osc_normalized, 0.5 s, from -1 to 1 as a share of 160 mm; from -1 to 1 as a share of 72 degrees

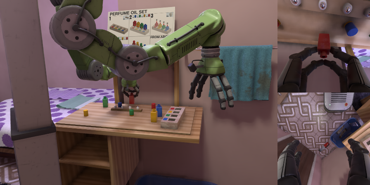R 460 -236 239, 2 0 -100, -1 100 0, 126, tips 18 -74 147, 18 74 147, -18 74 147, -18 -74 147. L 531 516 96, 36 43 -83, -77 64 0, 25, tips 18 20 146, 18 -21 146, -18 -5 140, -18 5 140. Base. Camera -122 -808 472, 45 86 -24, 88 -48 -4

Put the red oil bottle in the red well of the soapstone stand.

[-0.009, -0.012, -0.001, 0.002, -0.002, 0.000, -1.00, 0.000, 0.000, 0.000, 0.000, 0.000, 0.000, 0.000, 0.000, 0.000, 0.000, 0.000, 0.000, 0.161, -0.606, 0.128, 0.000, 0.001, -0.036, 0.83, 0.000, 0.000, 0.000, 0.000, 0.000, 0.000, 0.000, 0.000, 0.000, 0.000, 0.000, 0.000, 0.029, -0.031, 0.002]
